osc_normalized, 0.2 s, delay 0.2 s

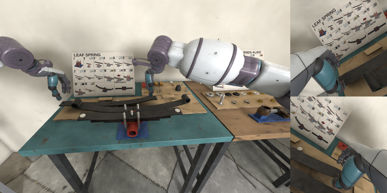R 822 -72 111, 0 0 -100, 100 1 0, 54, tips 22 21 153, 30 95 154, 6 96 154. L 815 395 112, 0 0 -100, -100 -1 0, 54, tips 21 -21 153, 30 -95 154, 6 -95 154. Base. Head -4 31. Camera 268 -6 404, 85 -6 -52, -7 -100 0

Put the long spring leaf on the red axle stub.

[0.007, -0.026, -0.051, 0.000, 0.000, 0.000, 0.09, 0.000, 0.000, 0.000, 0.000, 0.000, 0.000, 0.000, 0.000, 0.000, 0.013, -0.009, -0.046, 0.000, 0.000, 0.000, 0.09, 0.000, 0.000, 0.000, 0.000, 0.000, 0.000, 0.000, 0.000, 0.000, 0.000, 0.000, 0.000, 0.000, 0.000]
